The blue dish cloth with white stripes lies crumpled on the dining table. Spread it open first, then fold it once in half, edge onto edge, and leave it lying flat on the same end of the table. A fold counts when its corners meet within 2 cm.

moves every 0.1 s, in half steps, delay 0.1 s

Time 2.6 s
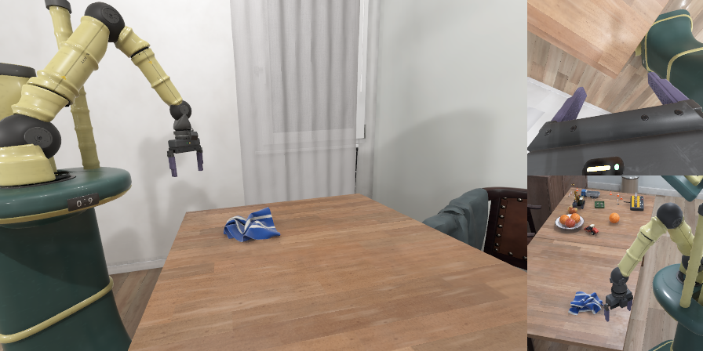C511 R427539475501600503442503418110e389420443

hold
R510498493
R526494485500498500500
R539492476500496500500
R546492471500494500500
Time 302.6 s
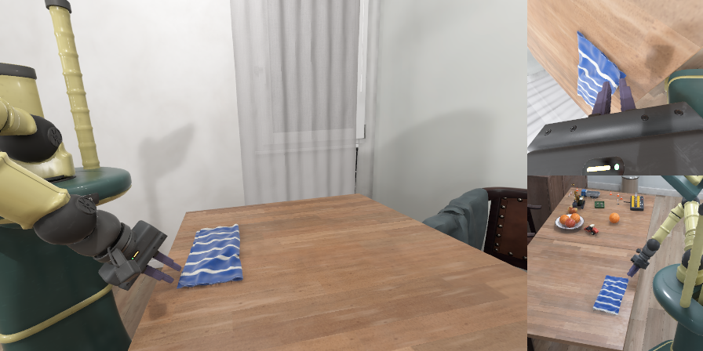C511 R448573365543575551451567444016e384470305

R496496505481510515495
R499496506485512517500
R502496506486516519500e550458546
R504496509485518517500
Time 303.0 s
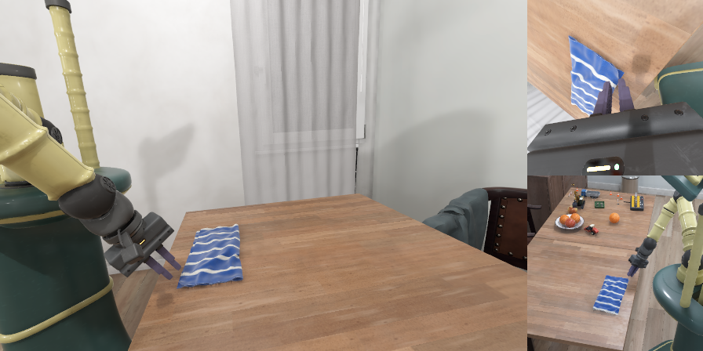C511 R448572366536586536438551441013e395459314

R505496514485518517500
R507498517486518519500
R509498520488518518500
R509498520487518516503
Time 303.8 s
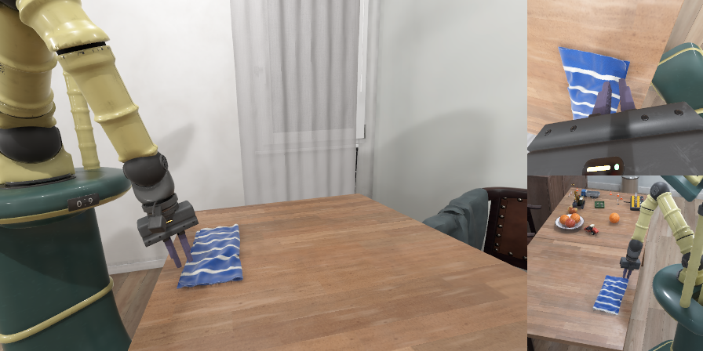C511 R452572373518598512414521454010e420444343

R511498519492510510500
R510498510496506505500
hold
hold
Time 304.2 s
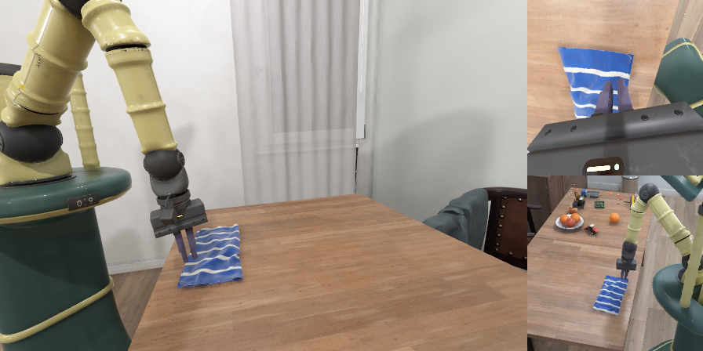C511 R454572376512599507410514459010e429439363

hold
R499506498497494502500e513500537
R500510493496488505503
R504510492496486505503
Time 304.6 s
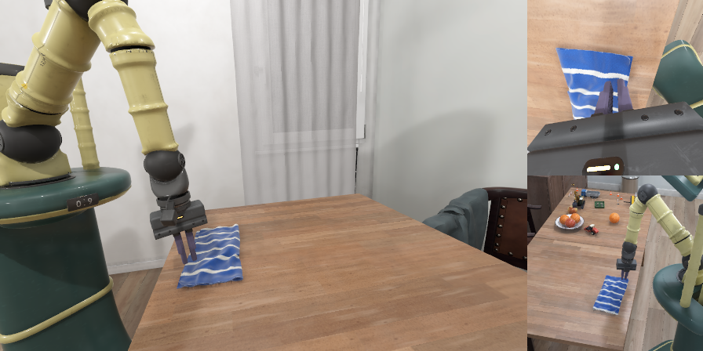C511 R453573376511599506411512456010e431439366

R505508489496484505495
R501510487496482505500
R501512487496480505487
R498516487496478508500
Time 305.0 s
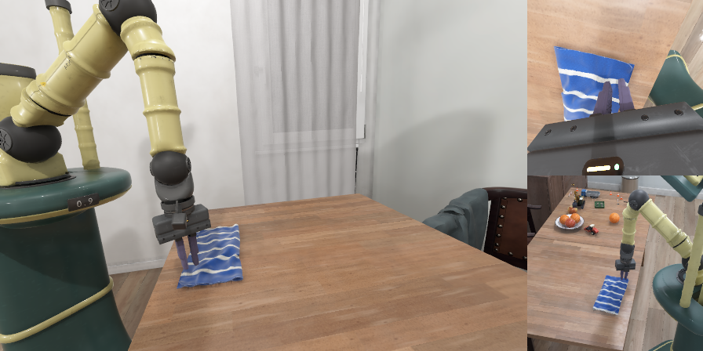C511 R455575374507600505416508446013e436441382

R498514487495478506500
R496514491495482503500
R495514489498484501500
R495514489500486500500
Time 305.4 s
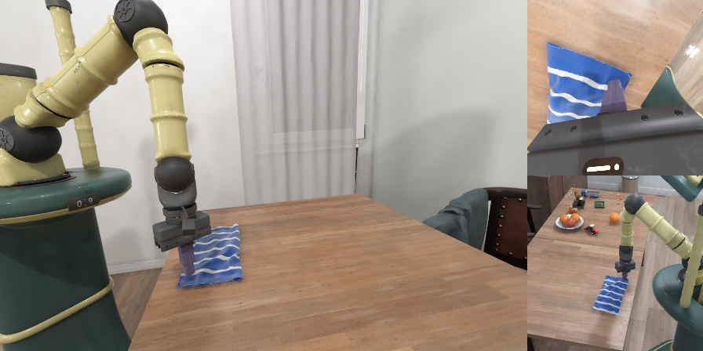C511 R454578371502600502426503433000e440445387

R495512489500488500500
R492508488500492500500
R490504490
R490504490
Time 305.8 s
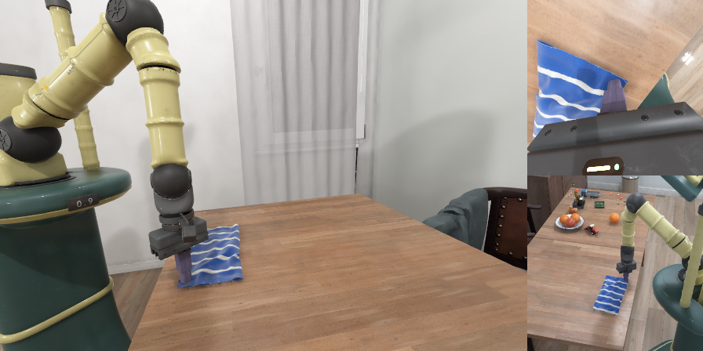C511 R452581369502600502432503427000e440447380

R493502490
R496500493
R497500499
hold
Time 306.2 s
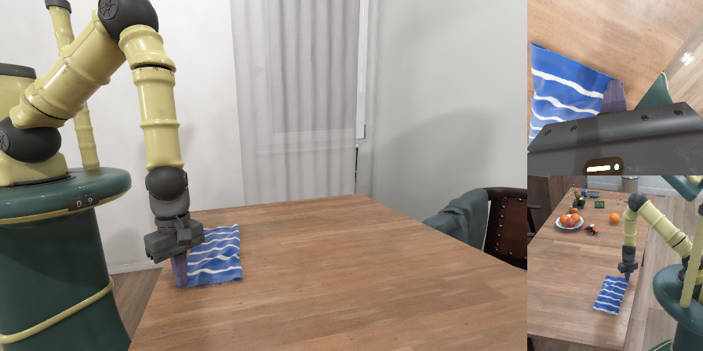C511 R451581367502600502432503427000e439447376

hold
hold
R499502498
R499504498
R499506498
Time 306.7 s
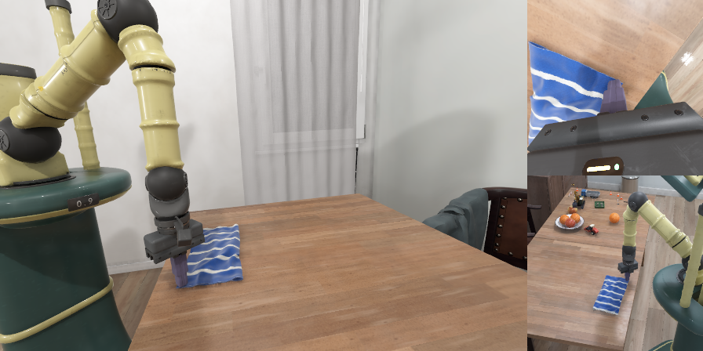C511 R451582367502600502432503427000e439447375

R499506498
R500500500
hold
R500500500
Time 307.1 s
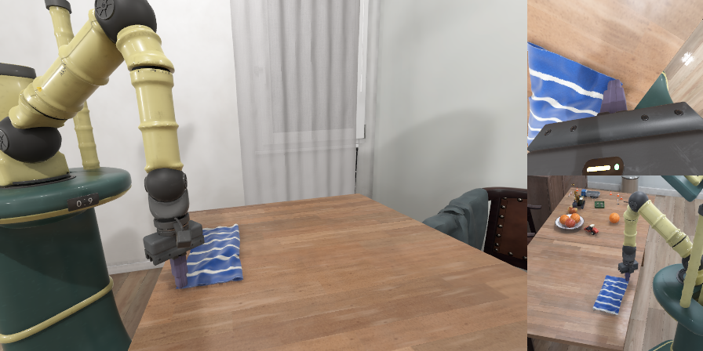C511 R451582367502600502432503427000e439447374

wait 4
R500502500
hold
R499502498
hold
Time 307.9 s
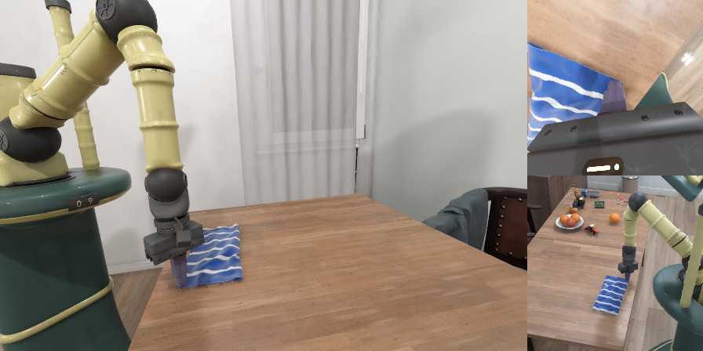C511 R451582367502600502432503427000e439447374

R500504500
hold
hold
R500502500
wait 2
R500488500
R500474500500498500514
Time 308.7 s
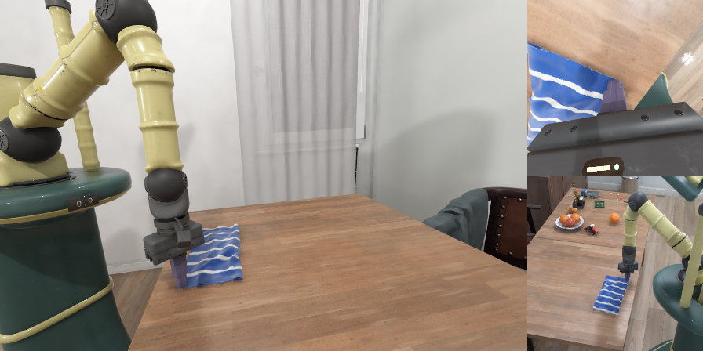C511 R451582367502600502432503427000e439447374

R501472504498494501507
R500474507495490503508
R501476516493486504500
R501478526493484504503
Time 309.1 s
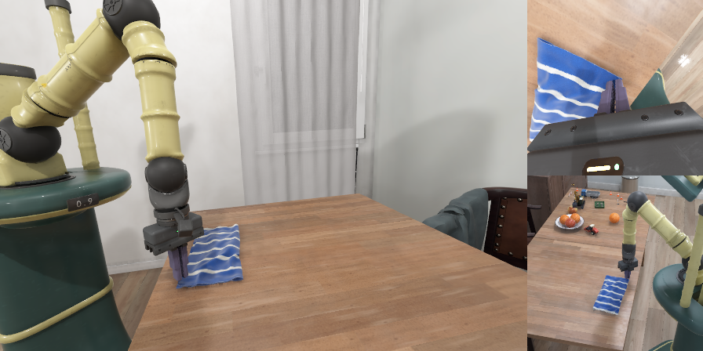C511 R451577368501600502434502425004e438443384

R500480536495486503500
R503482547495486503500
R504484555493484504500
R504488563493484504504
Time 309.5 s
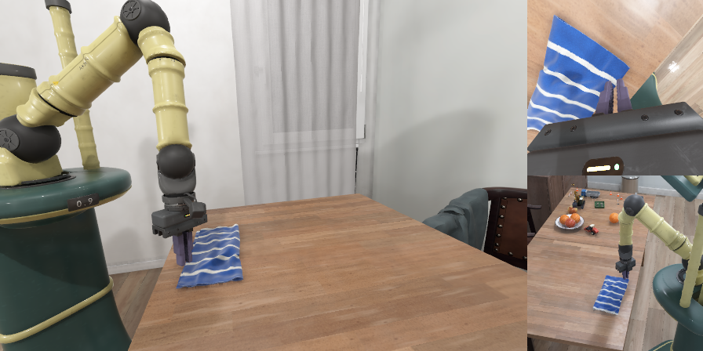C511 R452572376498600497444496417008e437441399

R504492567495486503500
R506494569495488503500
R506496569495488503500
R506498562495490503500
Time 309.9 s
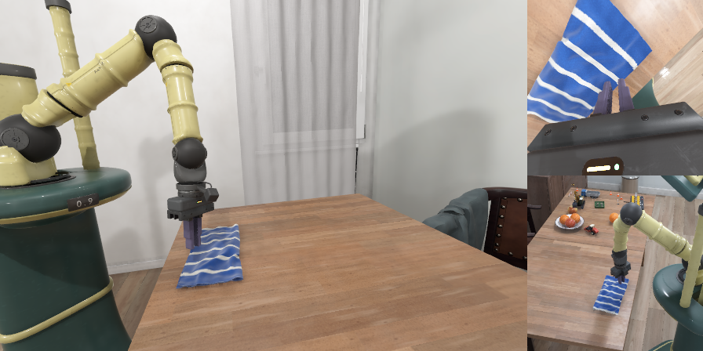C511 R453570390495600493453491412012e434441420

R502498535498494501500
R501500512500498500505
hold
R500500500500500500497
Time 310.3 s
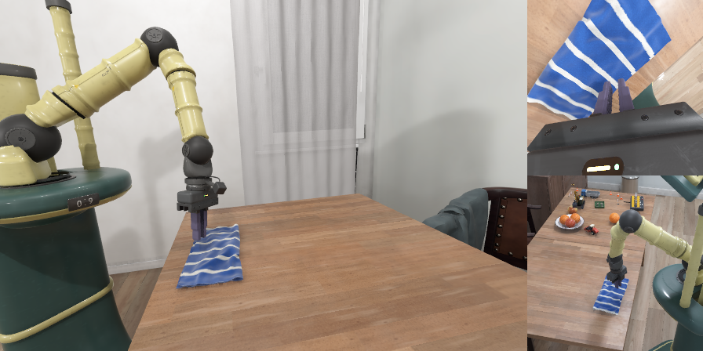C511 R454570399495599490458489410012e431443430

hold
hold
R497498517497492502500
R492498534494486502500
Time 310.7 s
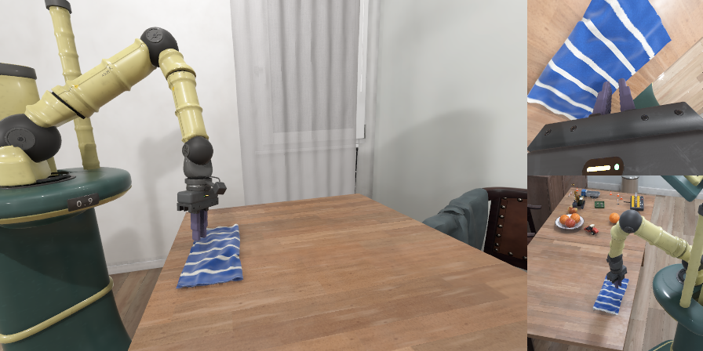C511 R454570399495599490458489410014e431443430

R490500546491482501500
R491500547488480501506e460516576
R492500552488478501500
R489500556488474503500
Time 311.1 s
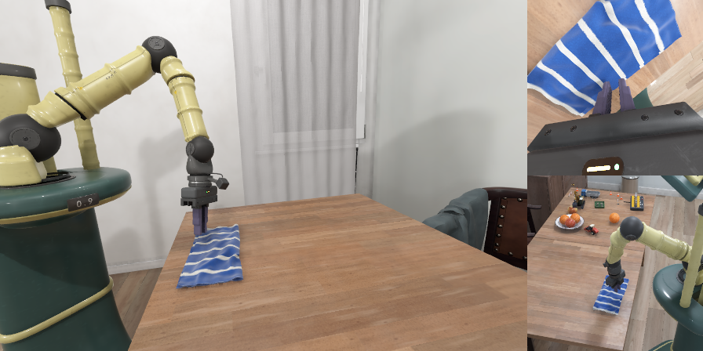C511 R453570408495598483470483406019e425445443

R488500554488474503500
R488502554487474502500
R488502554487474502500
R490502550487472502500
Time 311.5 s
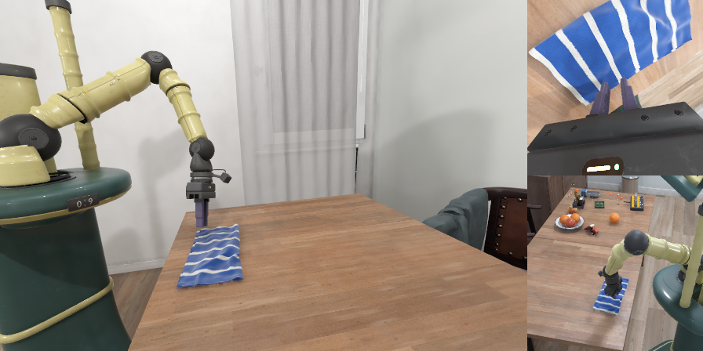C511 R451570419496597475486475404020e414449458

R491504547486472500500
R492506544484474498500
R492510542486476497500
R493514536486478497500
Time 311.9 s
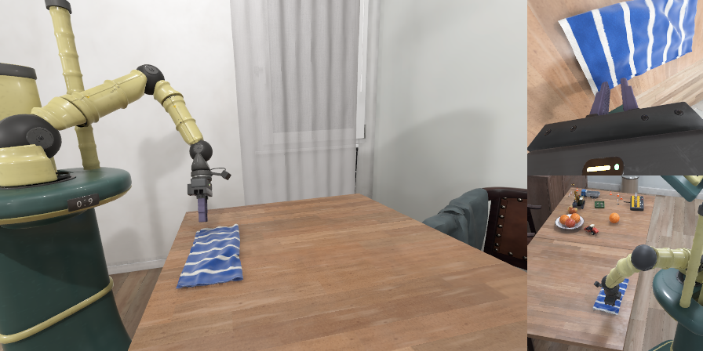C511 R448571431503593463508463408020e401456471

R497510521492486498500e477518520
R498502508497494499500e510488490
Re528474476
Re528476474
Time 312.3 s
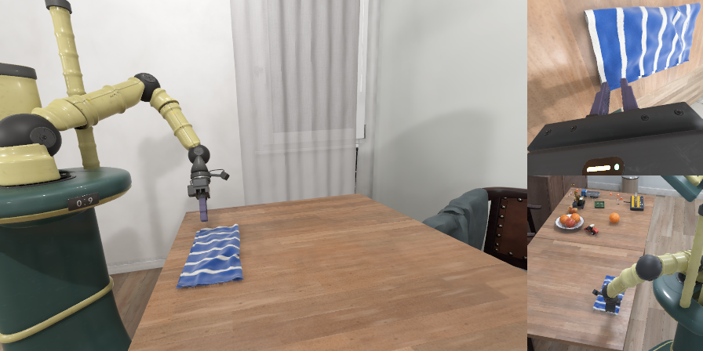C511 R447573437508590457518457412020e397459476

R500500500e526480475
Re526482475
Re526482475
Re526482475
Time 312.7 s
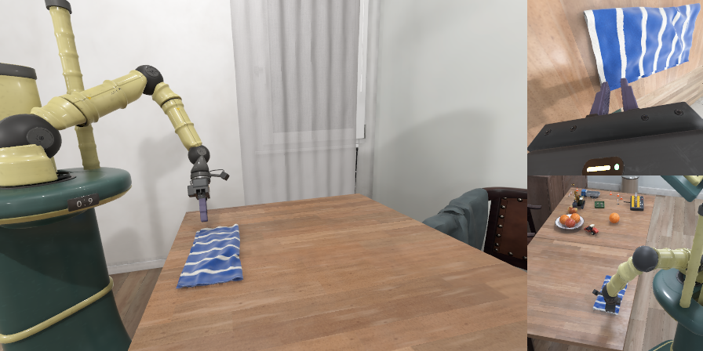C511 R448573437508590458518457412020e402454470

Re526484475
Re525486476
Re525486473
Re527488472
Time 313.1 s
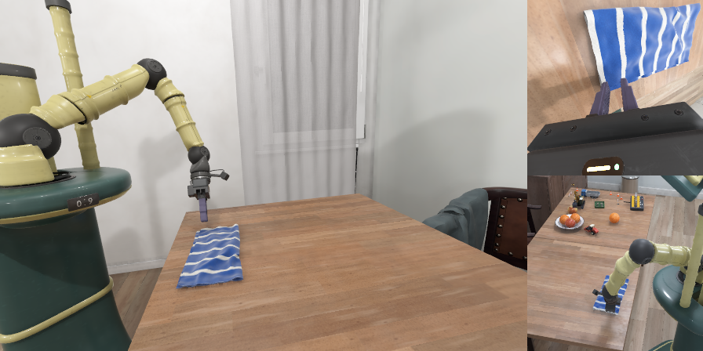C511 R448573436508590458518457412020e408451465

Re527488472
R500500500500500500504e527490472
R498504508497494499500
R496512522492486498500
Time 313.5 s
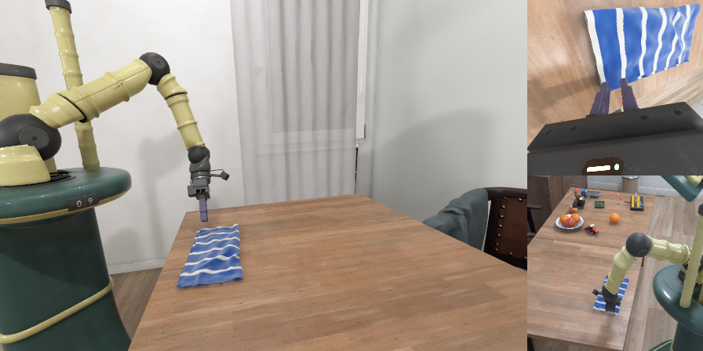C511 R448573437508590457518457412020e413449459

R493518529489482498500e475528538
R494516523491482497500
R496510512493488497497
R499504506497494499500
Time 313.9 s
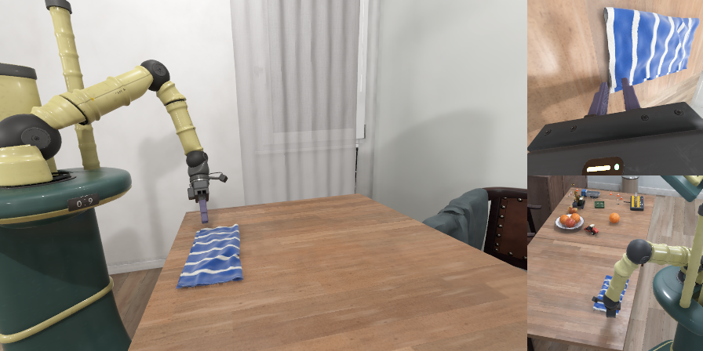C511 R447577442515587453528451417024e409453465

hold
hold
hold
hold
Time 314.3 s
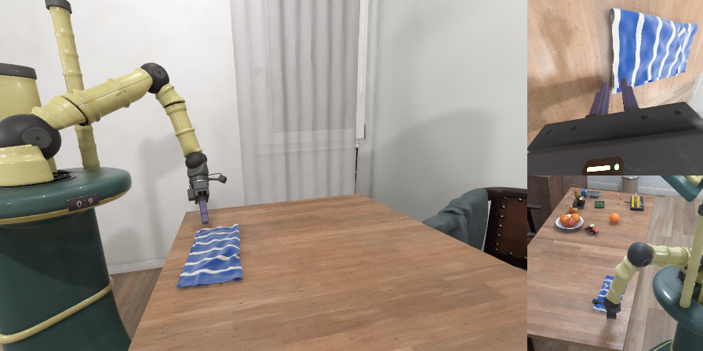C511 R446577442516586452530450419021e408455467

R499502498500502500500
R498504497500504500500
R497506495500506500500
R497506495500506500500
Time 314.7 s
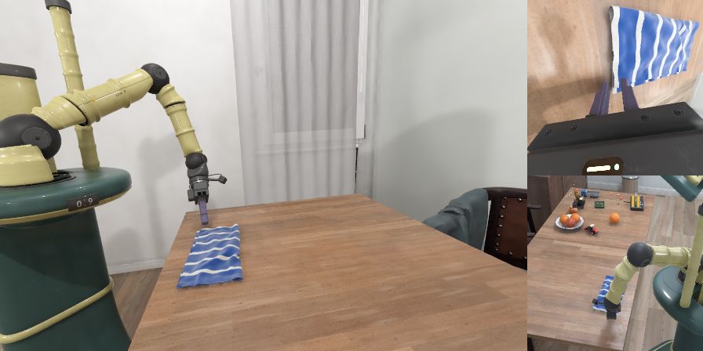C511 R446578442515586452528450418021e409455467

R497506495500506500500
R497506495500506500500
R497506495500506500500
R497506495500506500500
